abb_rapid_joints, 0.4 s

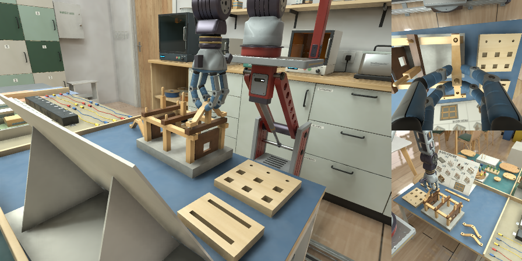R joints -10 41 126 3 13 -81, 598 74 193, 0 1 -100, 4 100 1, 11, tips 18 -14 146, 18 14 146, -18 14 146, -18 -13 146. Torso joints 571. Base. Camera 1093 470 356, -70 -62 -36, -67 74 3
MoveAbsJ [-9.5,41.5,126.1,2.9,12.5,-81.1], vmax, fine, tool0;
g_MoveTo 11.3;
Set_thumb [18.4,-13.7,145.8];
Set_index [18.4,13.7,146.4];
Set_middle [-18.4,14.0,145.6];
Set_ring [-18.4,-13.4,145.8];
Set_torso [570.7];
Set_base [0.0,0.0,0.0];

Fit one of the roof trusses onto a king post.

MoveAbsJ [-9.5,42.0,126.0,3.0,12.1,-81.2], vmax, fine, tool0;
g_MoveTo 0.0;
Set_thumb [18.4,11.8,132.3];
Set_index [18.4,-22.8,123.9];
Set_middle [-18.4,-20.8,123.9];
Set_ring [-18.4,21.6,124.7];
